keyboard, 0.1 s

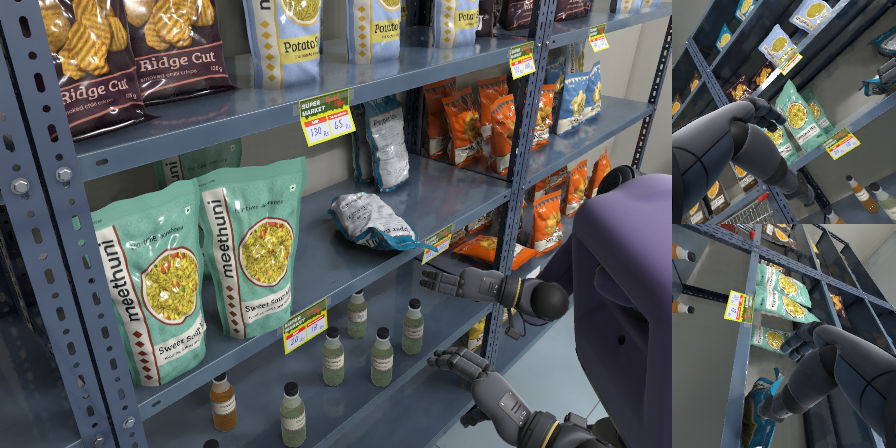R 207 603 899, -62 24 75, -74 -49 -46, 70, tips 16 -3 105, 26 83 107, 7 83 107. L 166 574 576, -64 53 56, 42 85 -33, 83, tips 17 11 104, 26 -92 107, 7 -92 107. Camera 1547, 0 46 89, 100 1 0

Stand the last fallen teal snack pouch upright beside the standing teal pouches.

R> d1 r5 k4 e3 j3
